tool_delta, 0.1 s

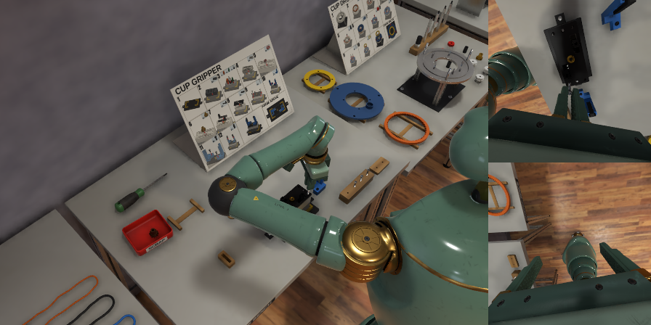R 756 952 880, 0 100 0, 82 0 -57, 110. L 185 1048 808, 2 100 1, -27 0 96, 8. Base. Camera 1184, 0 76 65, 100 0 0

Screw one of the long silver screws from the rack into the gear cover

L500500504500500500492 B500500500
